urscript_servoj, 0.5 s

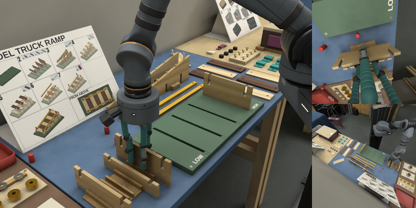R joints -42 52 49 111 -6 24 84, 525 44 32, 0 0 -100, -99 17 0, 34. Torso joints 830. Base. Camera 487 691 572, -1 -87 -50, -100 1 0
servoj([-0.7295, 0.9017, 0.8474, 1.9326, -0.1080, 0.4205, 1.4638])
rq_move(186)
set_torso([0.830])
set_base([0.000, 0.000, 0.0000])

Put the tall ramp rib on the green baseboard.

servoj([-0.7297, 0.9013, 0.8475, 1.9326, -0.1087, 0.4207, 1.4648])
rq_move(254)
set_base([0.000, 0.000, 0.0004])
